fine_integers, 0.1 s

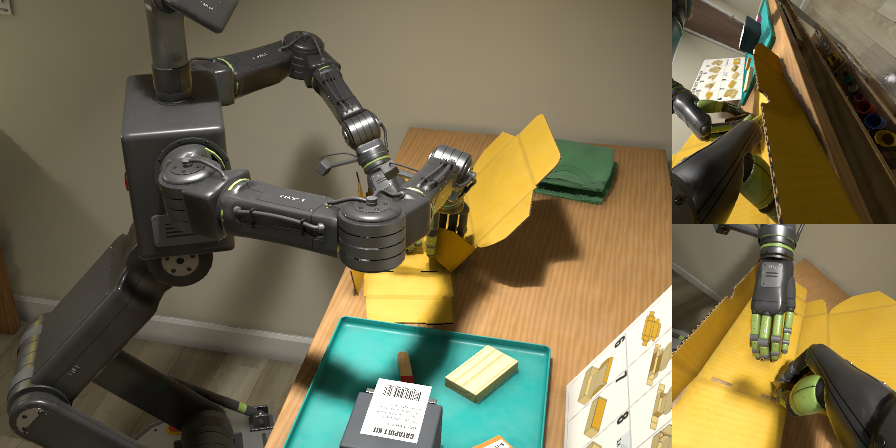R 459 -118 885, -13 -11 -98, 37 92 -15, 0, tips 15 40 124, 19 52 125, 4 52 125, -13 51 122, -28 50 109. L 440 22 840, 45 -5 -89, 11 99 0, 96, tips 15 36 106, 20 -130 107, 4 -130 108, -13 -130 105, -30 -124 85. Base. Camera 67 -1422 1732, 14 85 -50, 98 -17 -2
45854,-11820,88513,-5853,-29696,2080,0,1516,4001,12350,1912,5211,12510,448,5210,12475,-1261,5128,12196,-2835,5041,10949,44040,2186,84050,1440,26659,-384,9600,1491,3607,10583,2044,-12981,10717,412,-12988,10813,-1281,-13023,10502,-3031,-12410,8458,0,0,0

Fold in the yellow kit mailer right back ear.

45682,-11363,88301,-7160,-30107,2671,0,1925,6830,10919,1964,3476,11703,443,4443,12095,-1200,4658,11990,-2689,4834,10864,44200,2543,83411,1470,26658,161,9600,1508,3596,10592,2318,-11700,11493,452,-13003,10838,-1275,-13039,10492,-3031,-12503,8326,1,1,-1
